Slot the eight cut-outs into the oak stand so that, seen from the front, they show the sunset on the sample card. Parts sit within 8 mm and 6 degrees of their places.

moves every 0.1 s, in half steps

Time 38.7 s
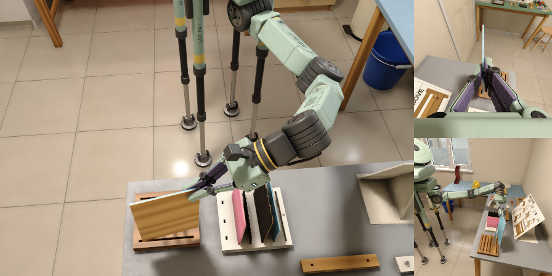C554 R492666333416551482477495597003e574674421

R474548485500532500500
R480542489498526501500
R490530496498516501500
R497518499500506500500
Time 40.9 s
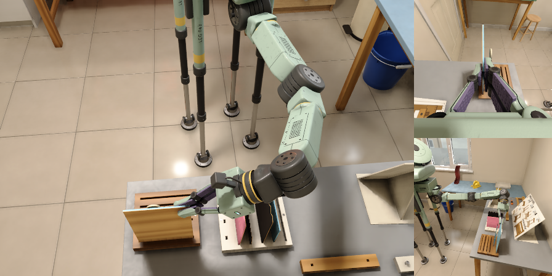C554 R487679331416554497493495600003e561676416

hold
hold
R500500500500500500514
R500502500500500500509
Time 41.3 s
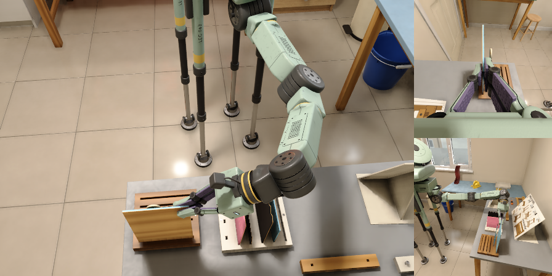C554 R487679331416554497493495600003e561676416

hold
hold
hold
R507494501
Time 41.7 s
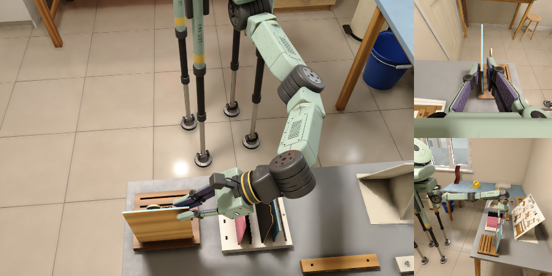C554 R487680331416554497493495600015e561676416

R518488501
R533482501500494500500
R543480504500484500500
R549478508500476500500
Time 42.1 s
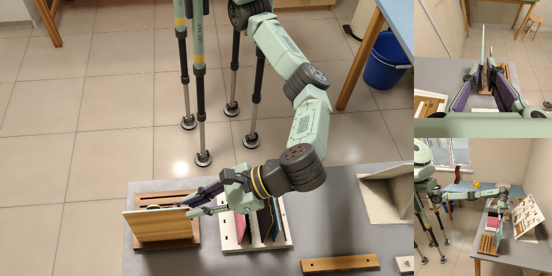C554 R491677331416554494490495599015e566676418

R548476517500470500500
R542476528500464500500
R536480539500462500500e584522552
R534484546500462500500
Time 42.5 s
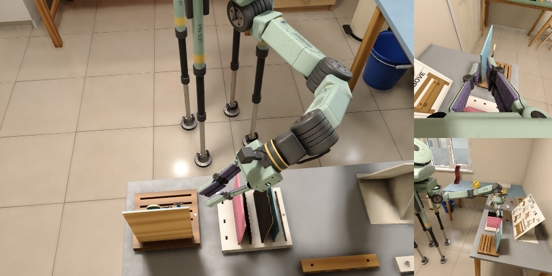C554 R502672337421555472464495593015e584679427

R535486553500462500500
R532492556502462499500
R533496558502460499500
R533500560501460502500
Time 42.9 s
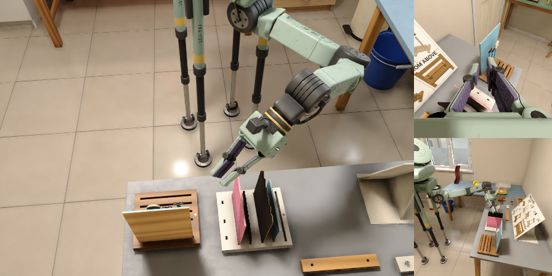C554 R508670347431555453442496581015e600679441

R537506558501462502500
R539512557502462499500
R543516556502462499500
R546522554502460499500
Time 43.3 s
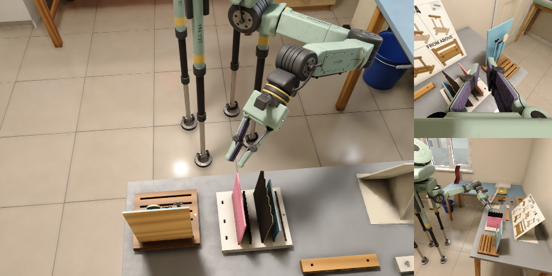C554 R516671359447555435421496561015e611675455

R551528550503460501500
R551532546502460499500
R549536540502462499500
R544540534502460499500
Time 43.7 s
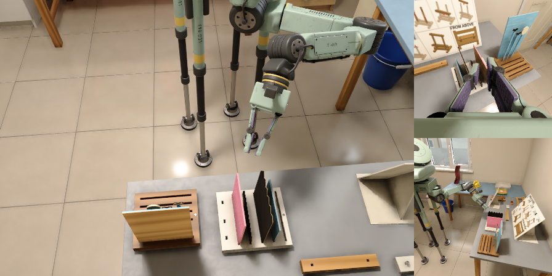C554 R526677369468555423407495536015e616674466

R536540524502460499500
R524542512502462499500
R513546501502464499500
R502550484502468499500
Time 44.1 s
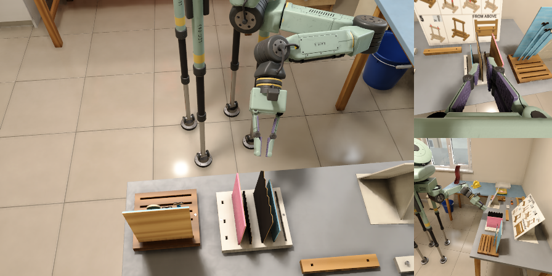C554 R533687373492556417400495506015e616674465

R494552470500474500500
R494550459500482500500
R499542455
R501528461
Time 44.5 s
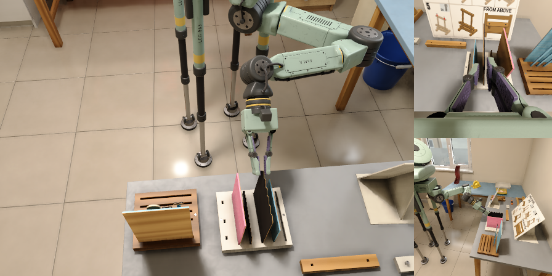C554 R532697365504556417400495492015e611676455

R501518471
R500510485
R500504494
hold
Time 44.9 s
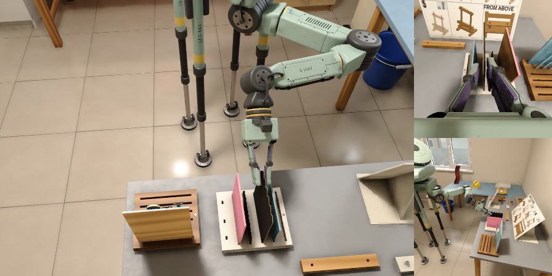C554 R533700361504556417400495492015e610678454

hold
R500500500500500500485
R498500501
R496500500
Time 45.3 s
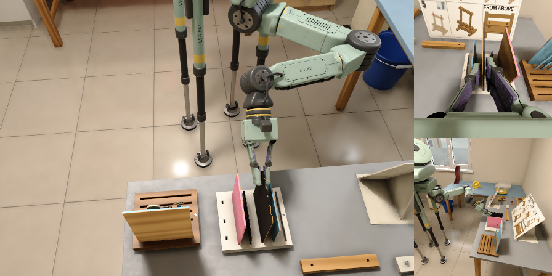C554 R532700361504556417400495492008e610678454

R496500500
hold
hold
hold
hold
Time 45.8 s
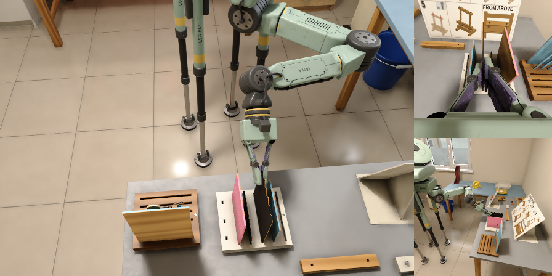C554 R532700361504556417400495492003e609678453

R500486500
R500468500
R500444500
R500426500
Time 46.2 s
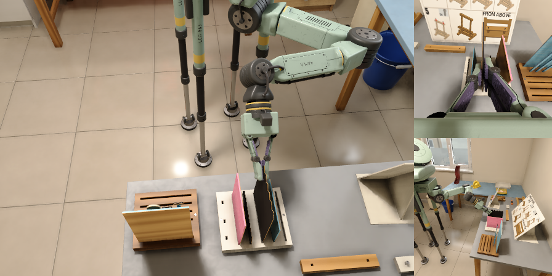C554 R532692361504556417400495492003e609675453

R503416501500508500500
R505410502498516501500
R508410503498524501500
R506410504497530499500
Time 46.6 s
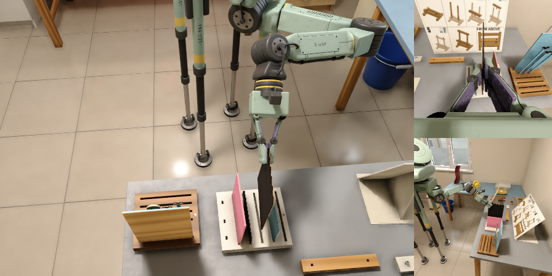C554 R533676362495556417400495502003e611668456

R499418507497536499500
R492430508498538501500
R483446507498538501500
R476462504498538501500
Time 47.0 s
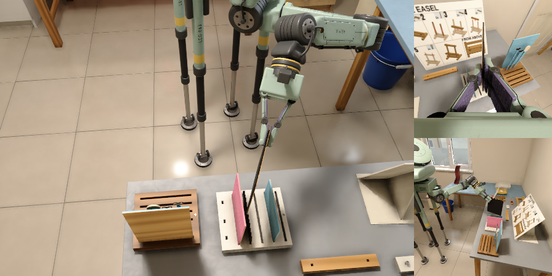C554 R531660364471555422405495532003e613667460

R467476503498540501500
R461488501498540501500
R456502499498540501500
R449512497498540501500
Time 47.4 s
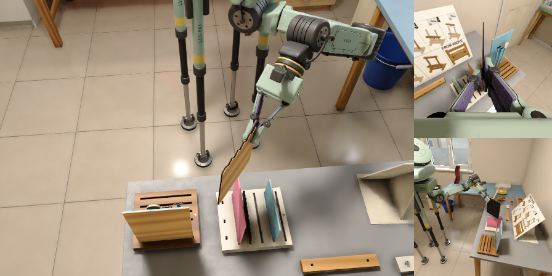C554 R522658364449554433419495558003e611672456

R445522493499540503500
R441532488499540503500
R438544482500540500500
R436552477500540500500
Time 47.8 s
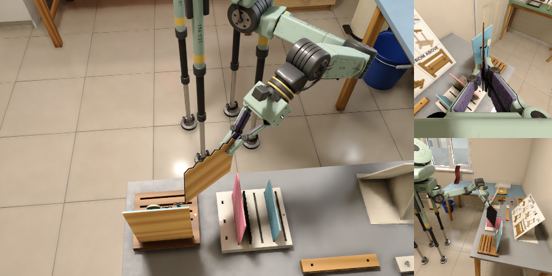C554 R511664361433554448436495577003e605680447

R436556470498540501500
R437560463498540501500
R440562460498540501500
R443564461498538501500
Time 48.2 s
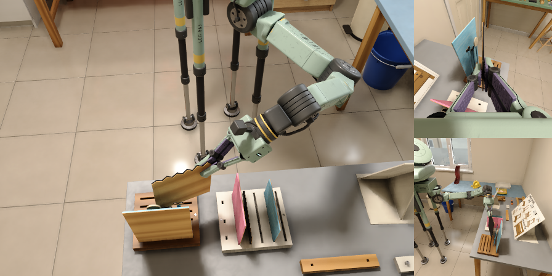C554 R497678353420553473465495594003e594689436

R445564460499536503500
R449562461500536500500
R459556463500530500500
R469546472498524501500
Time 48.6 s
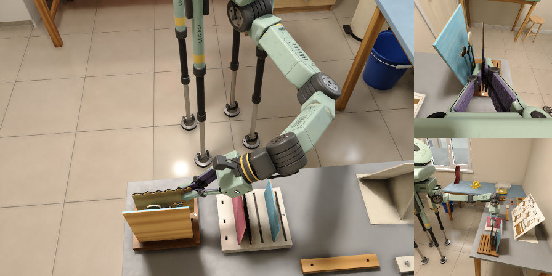C554 R487690345415552493489495599003e578692425

R482534484
R495520493
R502508499
R503504501500500500500
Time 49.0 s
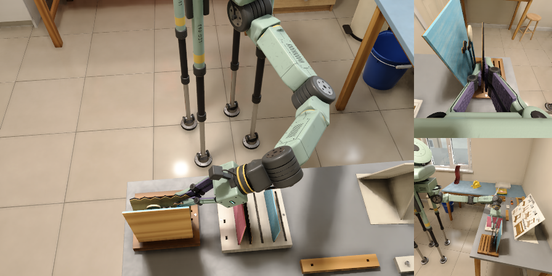C554 R485694344415552496492496600003e574694423

R500502500
hold
hold
hold
R500502500
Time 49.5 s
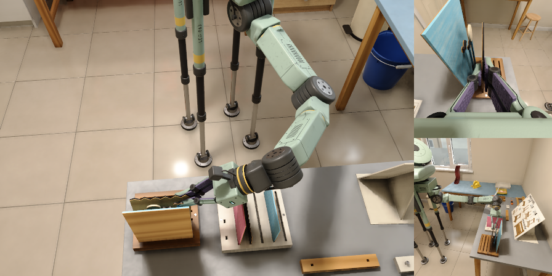C554 R485695344415552496492495600003e574694423

R502504499
R502506499
R502508499
R503510501
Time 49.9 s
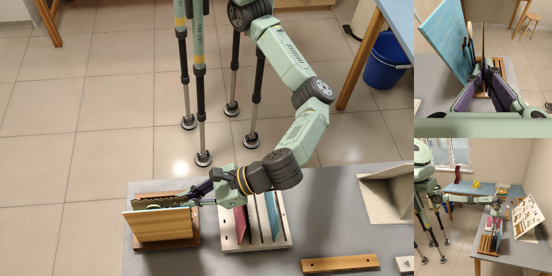C554 R486696344415552496492495600003e574695423

R504508500500502500500
R503508501499502498500
R498508501500500496500
R496510500501500493500
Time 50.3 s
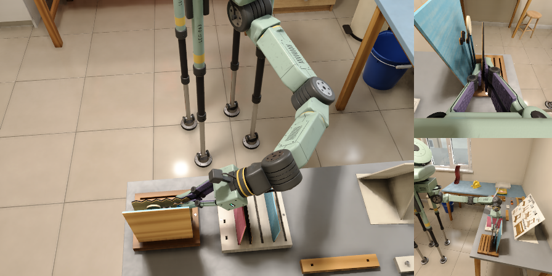C554 R486698344416554496493495600003e574695423

R496510500
R496512500500500496500
R496510500
hold
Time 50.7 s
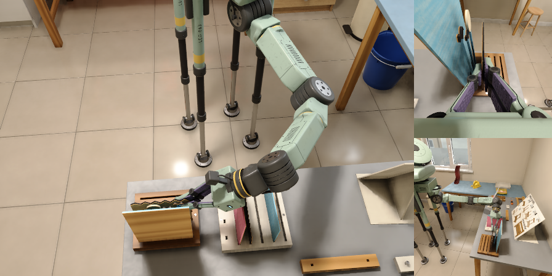C554 R485700344417556497493495600003e574694423

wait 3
R500502500500500500514
R500502500500500500509
hold
hold
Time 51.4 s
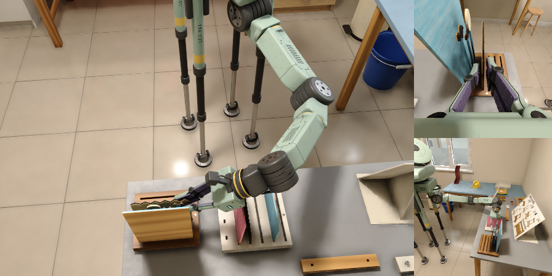C554 R485700344417556497493495600013e574695423

R504496500
R515488500
R534480503500494500500
R560474508500480500500
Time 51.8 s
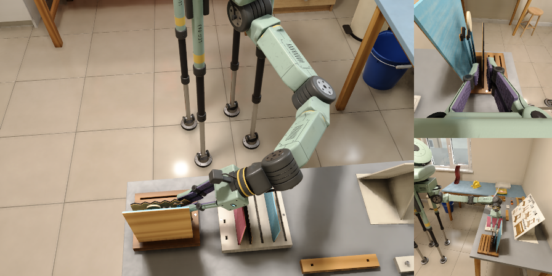C554 R487699344417556496492495600015e576694424

R571472514499468498500
R561470522502462499500
R541474531502460499500e566510555
R528478536500460500500
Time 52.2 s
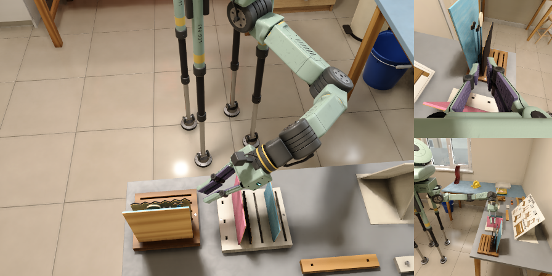C554 R500693348421556478470495595015e591695435

R518482538500460500500
R509484537502460499500
R505488537502460499500
R506492536500462500500
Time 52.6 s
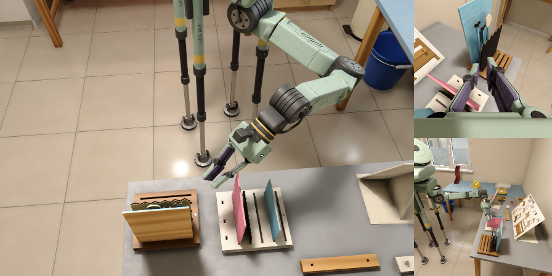C554 R503689356433557453440495580015e601693444

R511494537500462500500
R516498539502460499500
R523500540502460499500
R531502539502460499500e516492522
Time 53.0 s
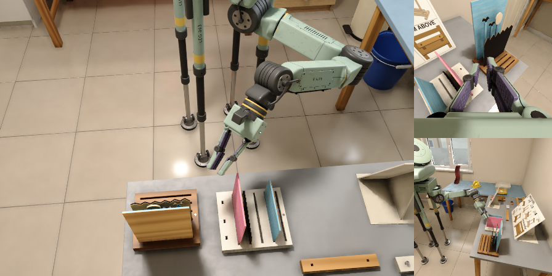C554 R506688365449557435420496559015e607688451

R537502532503460501500e511494517
R540502529503460501500
R540504524502460499500
R535508516502460499500
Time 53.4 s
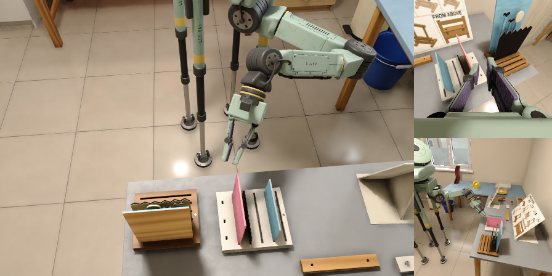C554 R515689371470557424406495534015e609686454

R526514506502460499500
R516522498502460499500
R504530488502460499500
R493542473502462499500
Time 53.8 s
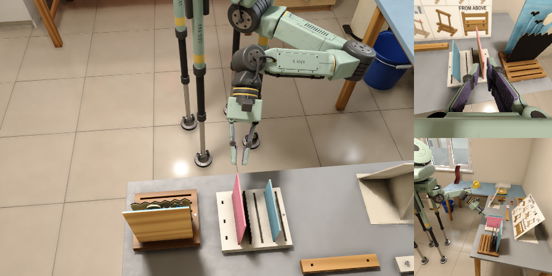C554 R518693371492558419400495506015e605684448

R489546463502470499500
R493542457
R499532461
R502524469
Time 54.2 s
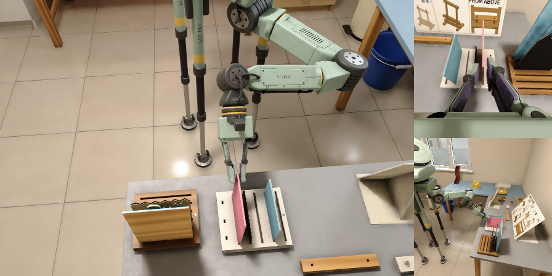C554 R517701363503559419400495492015e599685440

R500514480
R499506492500500500500
R499502498
hold
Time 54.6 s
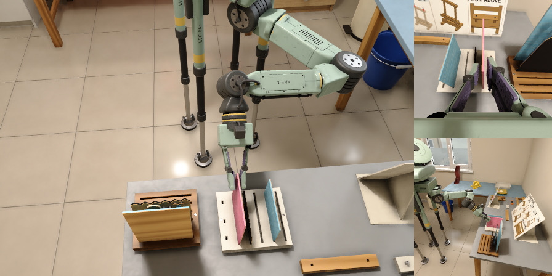C554 R517703360503559419400495492015e598686440

hold
R497500499500500500485
hold
R497500499
hold
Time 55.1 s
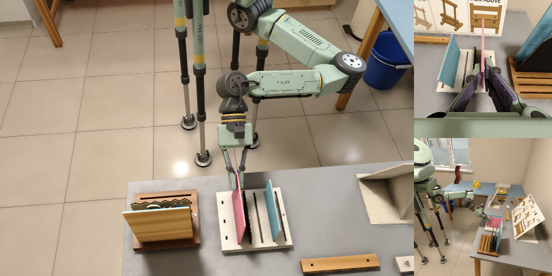C554 R517703360504559419400495492004e598686439

hold
hold
hold
R500490500
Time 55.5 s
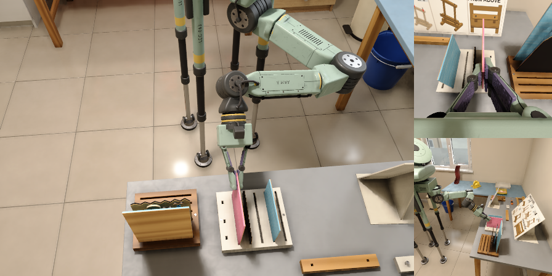C554 R517703360504559419400495492003e598686439

R500476500
R502460499
R501448502500502500500
R502452510500510500500
